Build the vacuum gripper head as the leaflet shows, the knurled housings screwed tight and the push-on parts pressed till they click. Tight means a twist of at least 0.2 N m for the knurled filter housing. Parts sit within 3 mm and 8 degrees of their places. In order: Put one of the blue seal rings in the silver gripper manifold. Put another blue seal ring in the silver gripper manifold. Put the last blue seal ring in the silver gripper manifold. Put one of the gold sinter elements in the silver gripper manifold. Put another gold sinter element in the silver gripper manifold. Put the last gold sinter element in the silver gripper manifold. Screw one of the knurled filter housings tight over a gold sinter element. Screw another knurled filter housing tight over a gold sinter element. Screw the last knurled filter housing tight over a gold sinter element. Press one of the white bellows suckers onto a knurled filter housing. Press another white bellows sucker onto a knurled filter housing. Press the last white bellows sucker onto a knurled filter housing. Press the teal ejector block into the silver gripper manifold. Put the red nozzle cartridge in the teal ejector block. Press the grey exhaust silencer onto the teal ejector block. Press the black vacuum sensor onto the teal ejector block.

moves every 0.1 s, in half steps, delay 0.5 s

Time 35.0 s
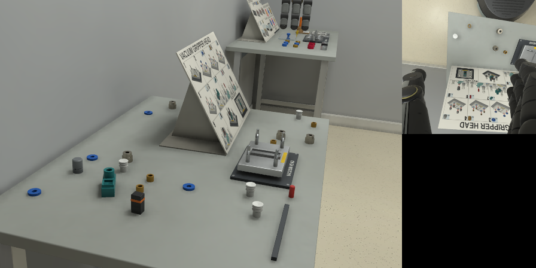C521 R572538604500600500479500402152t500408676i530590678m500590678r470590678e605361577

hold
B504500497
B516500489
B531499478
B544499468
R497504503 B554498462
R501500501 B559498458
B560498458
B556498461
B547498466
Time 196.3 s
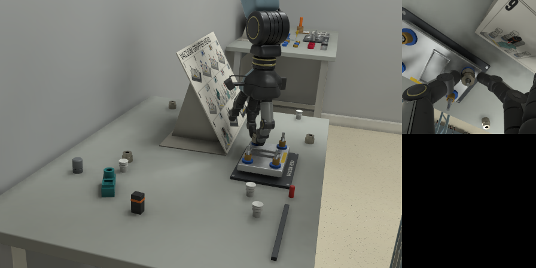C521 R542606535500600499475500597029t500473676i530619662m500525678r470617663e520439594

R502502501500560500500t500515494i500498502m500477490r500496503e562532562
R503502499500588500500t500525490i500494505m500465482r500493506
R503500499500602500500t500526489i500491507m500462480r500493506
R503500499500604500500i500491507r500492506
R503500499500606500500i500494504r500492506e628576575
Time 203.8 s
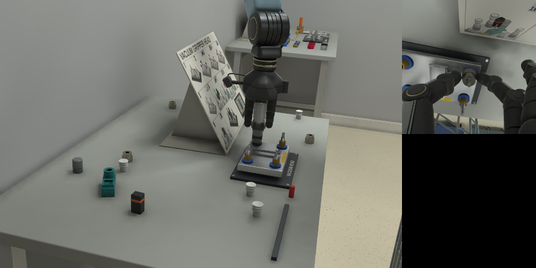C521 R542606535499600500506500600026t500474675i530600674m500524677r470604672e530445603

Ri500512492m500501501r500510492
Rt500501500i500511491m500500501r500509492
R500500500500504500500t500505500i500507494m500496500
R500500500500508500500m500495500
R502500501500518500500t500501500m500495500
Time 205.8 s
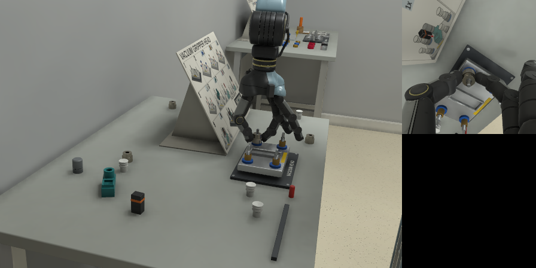C521 R542606535500600500599500515019t500477675i530604673m500520677r470606671e568468624

R501500498500490500500t500520492i500505497m500471487r500499500
R501500498500482500500t500507498i500502499m500490497
R501498498500476500500t500499500i500501500m500500501r500501500
R501498498500468500500m500501500
R500500500500444500500
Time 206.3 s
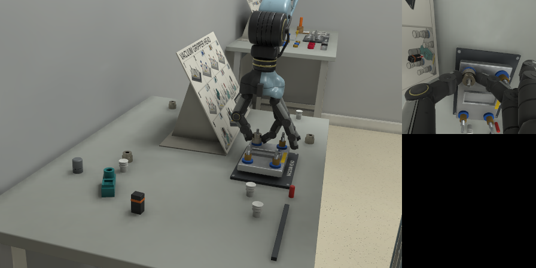C521 R542606535500600500597500478019t500477675i530602674m500520677r470598675e585480626

R499500502500420500500t500500499i500498501m500501499
R500500500500408500500t500499500i500503499m500503500r500504497e391424473
R500498500500406500500i500502499
R500498500500406500500t500499500i500503498m500502500
R499498502501406498500i500502499m500501500r500502499e390432445
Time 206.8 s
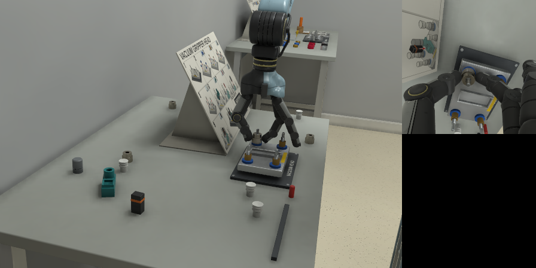C521 R542606535500600500600500499024t500475676i530602674m500522678r470599675e579476626

R498500499499406497500
R500500500499408497500i500509494r500508495
R499498502500408500500i500510493r500514491
R497498501500410500500i500515489r500516489
R498498499501426498500r500512491
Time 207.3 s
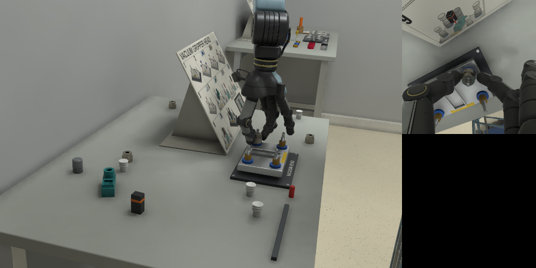C521 R542606535499600500568501573028t500473676i530603673m500525678r470603672e552457618

R500500500501448498500i500508494r500507494
R500500500498474499500t500499500i500505495r500504496
R502500501498492499500i500505495r500503497
hold
Ri500506494
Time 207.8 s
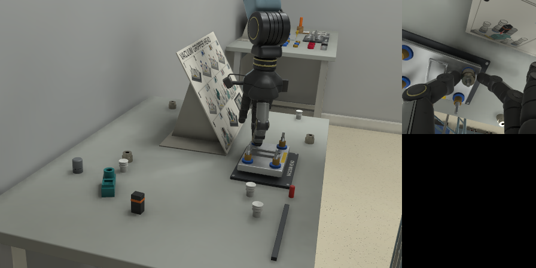C521 R542606535499600500492500600028t500473676i530614666m500525678r470618663e526442600

Rt500501500m500499500
R500500500500504500500t500504500m500495500
R500500500500510500500
R500500500500520500500t500504500m500495500
R500500500500534500500t500504499m500493498
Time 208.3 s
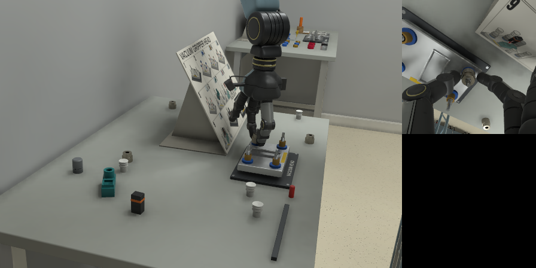C521 R542606535500600500475500597029t500472676i530618663m500525678r470624657e519439592

R502500501500562500500t500514495i500503498m500478491r500495504
R503500499500588500500t500523490i500499501m500465482r500493506e589548583
R503500499500600500500t500525489i500495504m500462480r500492506
R503500499500604500500t500525489i500492506m500462480r500492506
R503500499500604500500i500492506r500492506e624572577
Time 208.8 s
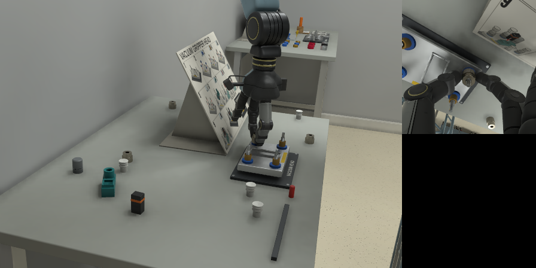C521 R542606535500600500485500599024t500475676i530619662m500522679r470624657e521440594

R502498497499604502500t500525489i500494504r500492505
R502498497501604503500i500494504r500492505
R502500497502604501500r500492505
R502500497500604500500i500495503r500492505e633592528
R501500498499596502500r500492504
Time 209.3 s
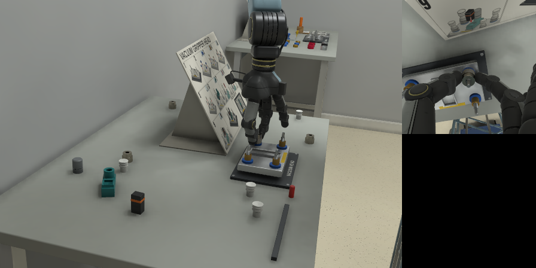C521 R542606535501600500562499579019t500477675i530614666m500520677r470614665e542451612

R501498498501562503500r500492504
Ri500497501r500494503
R499500497
Ri500497502
Rt500519493i500497501m500471487
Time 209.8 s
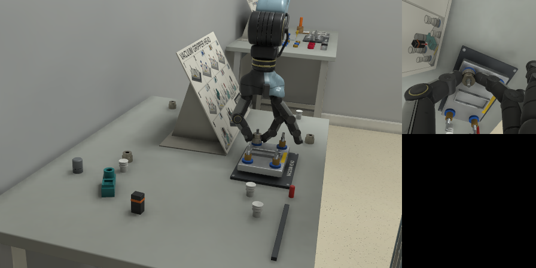C521 R542607535501600500600499505019t500477675i530607671m500520677r470603672e575473625

R499500497500492500500t500507498i500499500m500490497
R499500497500484500500t500499500i500502499m500500501r500501500
R501500498500478500500i500503499m500501500
R501500498500470500500
R500500500500444500500t500500499m500500499e440456494
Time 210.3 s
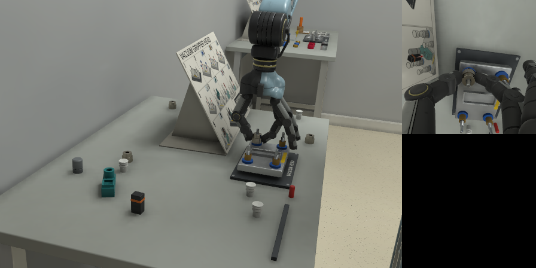C521 R542607535500600500598500479019t500477675i530602674m500519677r470595676e585480626

R500500500500422500500t500499499m500501499
R499500502498426499500
R499500502498448499500
R499498502500474500500
R500498500500490500500t500501500
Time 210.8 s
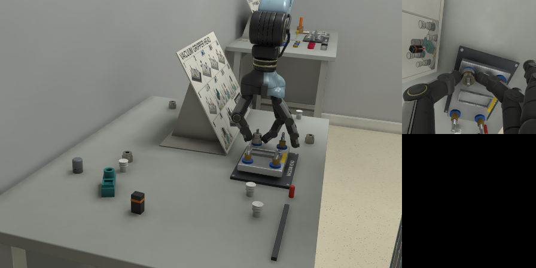C521 R542606535500600500600500498024t500474676i530603673m500522678r470596676e579476625

hold
hold
R500500500500506500500t500499501i500522484m500500501r500529481
R500500500500510500500t500502501m500502501
R500500500500512500500t500503501
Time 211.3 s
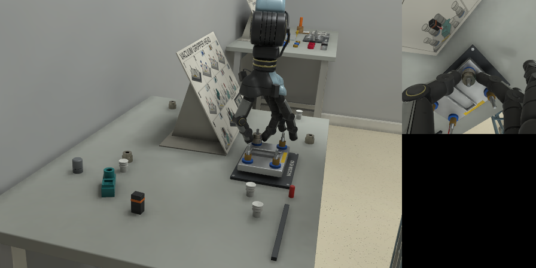C521 R542606535500600500590500544026t500473675i530602673m500523677r470596676e562464622

R500500500500514500500t500504500m500501500
R500500500500518500500t500503499m500493498r500501499
R502500501500524500500t500512495i500497503m500478492r500497503
R502500501500526500500t500521491i500493506m500466484r500493506
R501500498500526500500t500524489i500493506m500464482r500493506
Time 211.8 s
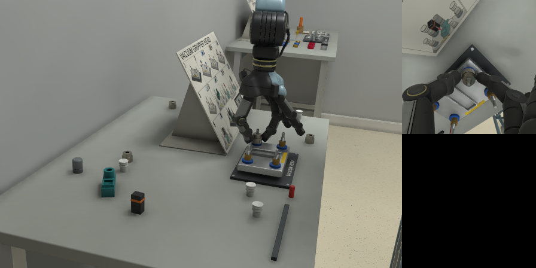C521 R542606535500600500591500541026t500474676i530621660m500524678r470621660e562464622

R500500500500526500500t500525489i500492506m500464482r500492506e538526508
R500498500500528500500i500492506r500492506
R500498500500528500500i500492506r500492506
R500498500500526500500i500492505r500492505
R500498500501520503500
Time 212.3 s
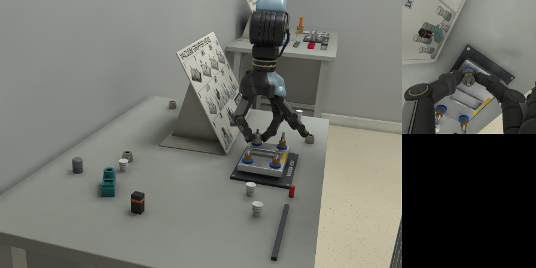C521 R542607535500600500597500523020t500477675i530620661m500520677r470620661e568468624

R500500500500496500500
Ri500494503r500494503
Ri500493504r500493504
hold
Ri500495502r500495502
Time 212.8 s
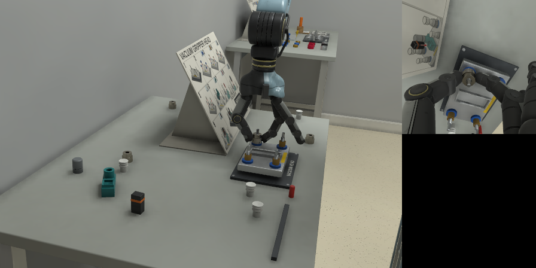C521 R542607535501600500600499500020t500477675i530607670m500520677r470607670e576474625

Rt500519493i500498501m500472488r500498501
R500498500t500506498i500501499m500490497r500501499
Rt500499500i500503499m500499500r500503499
R500498500m500500499
R500498500t500500499m500500499
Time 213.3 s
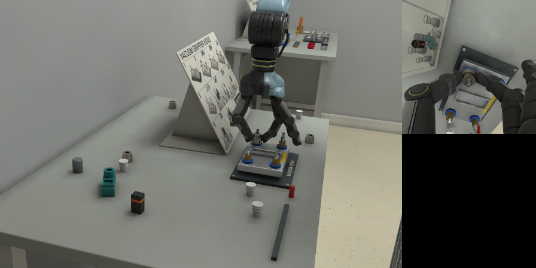C521 R542607535501600500600499504019t500477675i530599675m500520677r470599675e575473625

Rt500500499m500500499
R500496500t500498500m500502500
R500486500t500493500i500508495m500507500r500508495
R500476500t500490501i500514491m500509501r500514491
R500462500t500493501i500518487r500515490
R503450502500498500500i500514489r500515489
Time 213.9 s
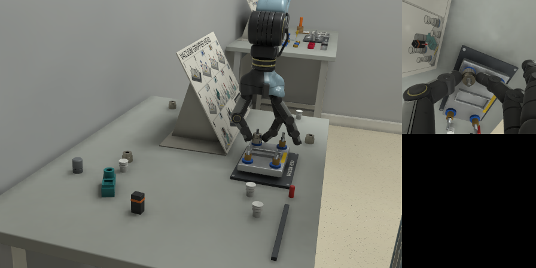C521 R542606535501600500600499504024t500475675i530601674m500522677r470601674e575473625

R523446513500482500500t500499500i500510492m500501500r500511491e506440516
R546452528500464500500i500507495e510422518
R567468544500446500500r500504497e508408517
R580482553500434500500r500502498e506404513
R587492557500428500500r500501499e504410508
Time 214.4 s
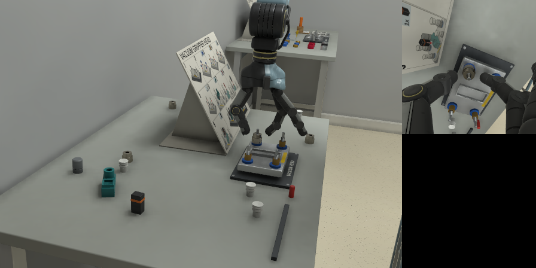C521 R542600535500600500600500504041t500467676i530616664m500531678r470614665e575470626

R590498557498428499500e504420505
R589502558499428497500
R587504560501430498500
R583516555501434498500
R576530548501440498500
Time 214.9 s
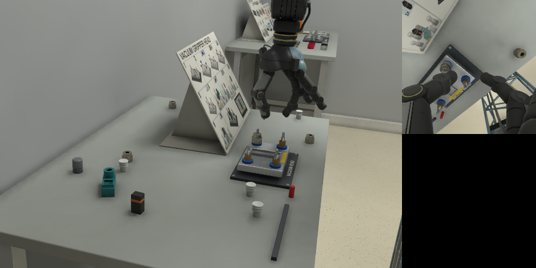C521 R557591544500600500589500545042t500466676i530625657m500531678r470624657e577450630

R555544536501456498500
R535550523499472497500
R517548511499486497500
R506540502
R500522500
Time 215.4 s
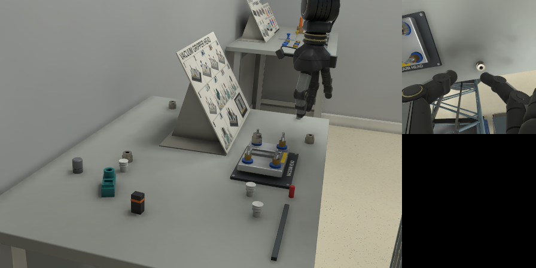C521 R579593559499600500545500589042t500466676i530624657m500531678r470624657e579434631

R500508500
R499500502502500501500
R500500500
hold
R500502500
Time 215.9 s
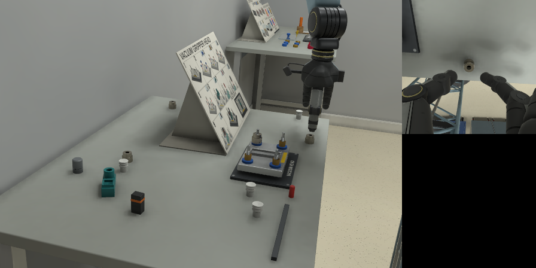C521 R586604564500600500527500596042t500466676i530624657m500531678r470624657e577441631

R497510501
R496520502
R496530502
R499534502
R500534500
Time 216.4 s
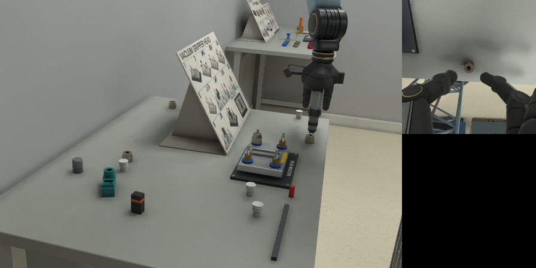C521 R586605564500600500527500596042t500466676i530624657m500531678r470624657e578442631

R501528498
R501522498
R500514500
R500508500
hold
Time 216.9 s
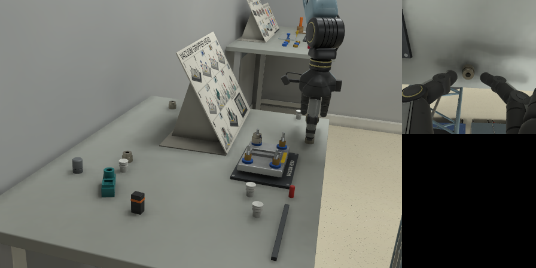C521 R585612564500600500527500596042t500466676i530624657m500531678r470624657e577447630

hold
R499500502t500501500m500499500
Rt500505500m500495500
Rt500508500m500492500
Rt500511500m500489500
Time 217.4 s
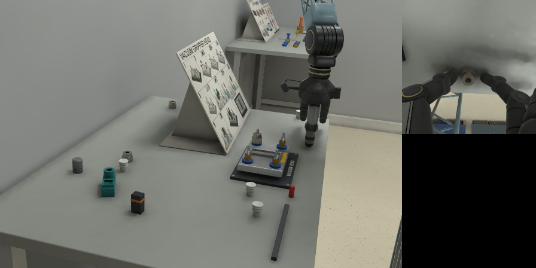C521 R585616564500600500527500596042t500466676i530624657m500531678r470624657e577452630

Rt500503500m500496499
Rt500510497i500497502m500484494r500495504
Rt500519493i500494505m500471487r500493506
Rt500526489i500493506m500463482r500492506
R500496500i500492506m500465483r500492506
R500494500t500523490i500492506m500468485r500492506e508492506
R500484500t500517494i500492506m500475490r500492505
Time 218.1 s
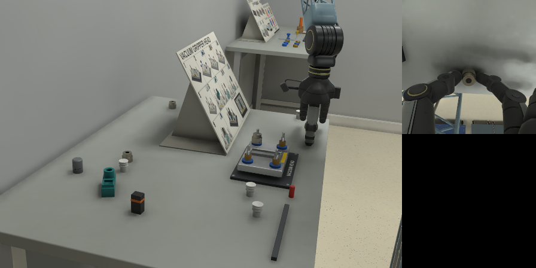C521 R585616564500600500527500596025t500474676i530624657m500522678r470624657e577452630

R500474500t500511496i500492505m500483494r500492505
R500460500t500510497i500492505m500484495r500492505
R497448498498498499500i500492505r500492505
R494432494498494499500i500492504m500483494r500492504
R489420488500488500500t500512496m500481493r500491504
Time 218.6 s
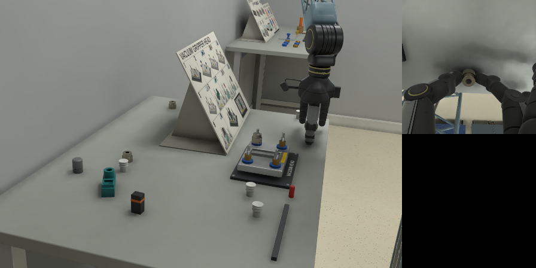C521 R585615564500600500527500596020t500477675i530613666m500520677r470612666e578452630

R479416474500476500500t500515495m500477491
R467420459500464500500t500517493i500496502m500474488r500496502e422430465
R454438443500450500500t500520492i500496502m500470486e417456462
R445458430500440500500t500522491m500467484e423486464
R438480423500432500500t500524490m500463481e422512463
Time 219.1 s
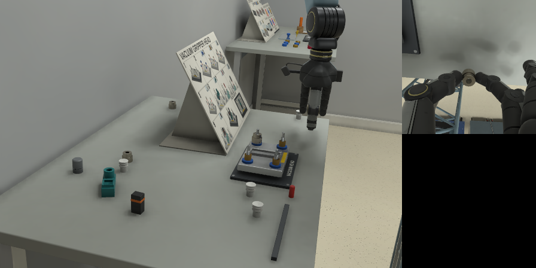C521 R584602564500600500525500597021t500476675i530600674m500521678r470600674e576441630

R435496421500430500500e421528460
R436506422498432499500t500523490m500464481e428536460
R442512428498438499500m500464482e440542463
R453522440499450502500e437538461
R466532456499462502500e432534450
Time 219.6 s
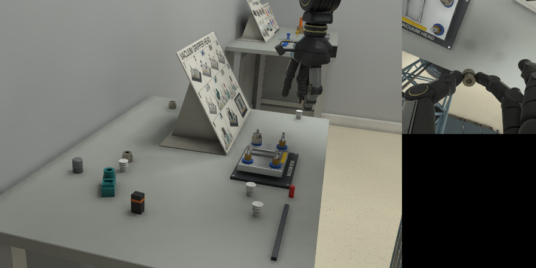C521 R574586550500600500484500599020t500477675i530595676m500520677r470594676e559427622

R480534475499478502500e444528454
R494534491e472528477
R500518500e494516494
R503508502e502508501
Re502498501
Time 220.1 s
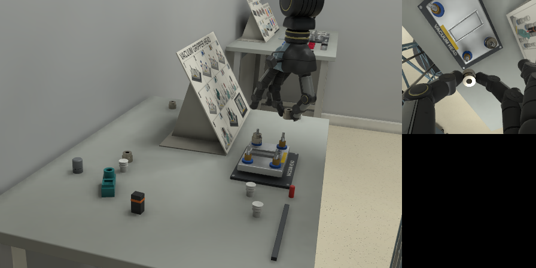C521 R559589533500600500435500576020t500477675i530595676m500520677r470594676e540436611

hold
R500500500
R501504498
R501508496
R499510497
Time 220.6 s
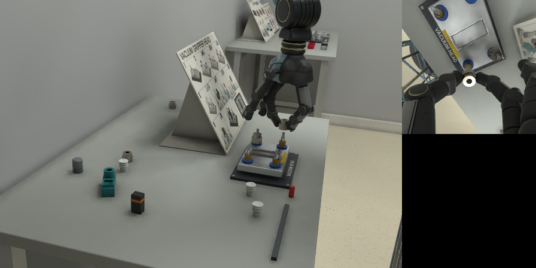C521 R558595531500600499430500572020t500477675i530595676m500520677r470594676e532441605

R500510500
R500510500
R500512500e503516499
R500512500e502512501
R500510500e502510501
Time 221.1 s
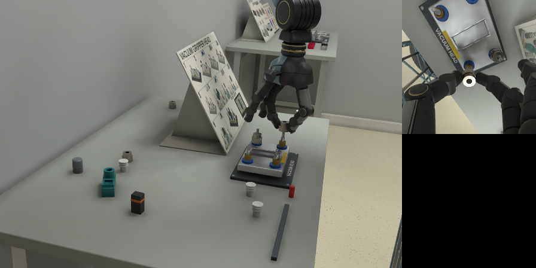C521 R558596530500600499430500572020t500477675i530595676m500520677r470594676e532442605

R500508500e502508501
R500510500e501512498
R500510500e498508499
R500510500e501512498
R500510500e501512498
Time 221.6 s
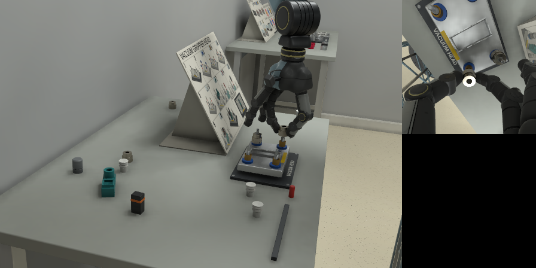C521 R558599530500600499430500572020t500477675i530595676m500520677r470594676e532445605

R500510500e501512498
R501512498e502512501
R501510498e502510501
R500510500e500508500
R500510500e498510496
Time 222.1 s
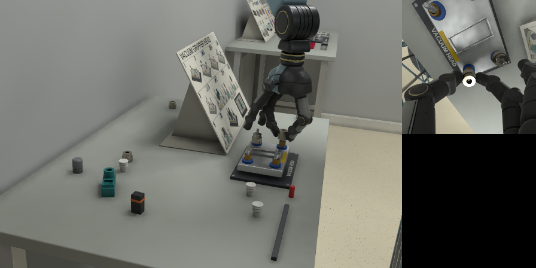C521 R558602530500600499430500572020t500477675i530595676m500520677r470594676e532448605

Re499508497
hold
hold
R500500500500538500500e545520534
R500500500500578500500e596544568
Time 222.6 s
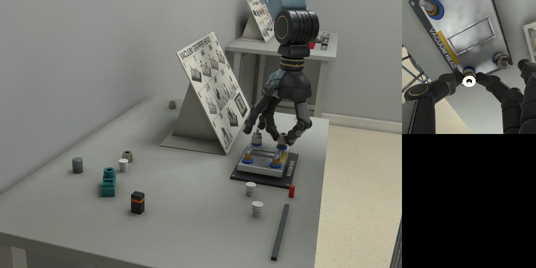C521 R558605530500600499430500572020t500477675i530595676m500520677r470594676e532451605

R502500501498596499500m500463481e628558579
R502502501498598499500
R500502500500598500500
R500500500500598500500e643574549
R502500501499596502500
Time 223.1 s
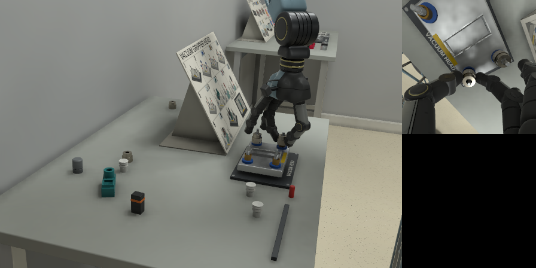C521 R558605530500600500444500583020t500477675i530595676m500520677r470594676e535453607

R503502499499596502500
R501502498499592502500
R501500498500584500500e579544504
R501500498500578500500e524514499
R501502498500576500500e497498501
